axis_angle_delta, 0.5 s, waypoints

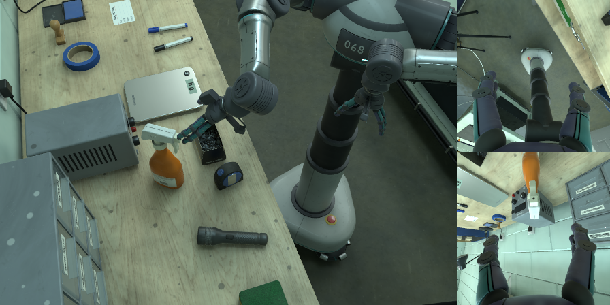R 464 -236 1193, 12 -72 -69, 99 17 0, 83, tips 0 -50 96, 8 49 97, -8 49 97. L 273 62 1145, 0 0 -100, 0 -100 0, 83, tips 0 50 96, 8 -49 97, -8 -49 97. Camera 878 72 1839, -49 -27 -83, -47 88 -1

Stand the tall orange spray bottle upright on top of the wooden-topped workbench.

done
